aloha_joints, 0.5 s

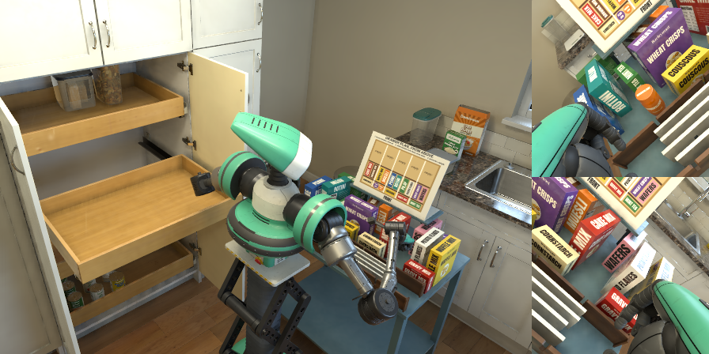R joints -15 57 12 133 47 -71 24, 394 -299 1035, 2 0 -100, 99 13 2, 15, tips 15 25 124, 16 65 125, 6 44 74, -10 40 66, -21 39 60. L joints -12 56 8 134 45 -72 25, 395 281 1033, 3 -1 -100, -99 16 -3, 16, tips 15 -24 125, 16 -68 125, 6 -44 75, -10 -40 66, -21 -39 60. Torso joints 378. Base. Camera -923 -913 2153, 60 62 -50, 74 -67 4
[-0.206, 0.986, 0.136, 2.339, 0.791, -1.248, 0.428, 0.17, 0.015, -0.024, 0.125, 0.016, -0.068, 0.125, 0.006, -0.044, 0.075, -0.010, -0.040, 0.066, -0.021, -0.039, 0.060, -0.254, 0.994, 0.205, 2.326, 0.813, -1.245, 0.415, 0.15, 0.015, 0.025, 0.124, 0.016, 0.065, 0.125, 0.006, 0.044, 0.074, -0.010, 0.040, 0.066, -0.021, 0.039, 0.060, 0.378, 0.000, 0.000, 0.000]

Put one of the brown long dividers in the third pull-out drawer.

[-0.249, 0.835, -0.111, 2.219, 0.425, -1.125, 0.564, 0.08, 0.015, -0.029, 0.124, 0.015, -0.064, 0.125, 0.006, -0.044, 0.074, -0.010, -0.040, 0.066, -0.021, -0.039, 0.060, -0.299, 0.843, -0.035, 2.204, 0.446, -1.108, 0.551, 0.12, 0.015, 0.027, 0.124, 0.015, 0.065, 0.125, 0.006, 0.044, 0.074, -0.010, 0.040, 0.066, -0.021, 0.039, 0.060, 0.378, 0.000, 0.000, -0.001]
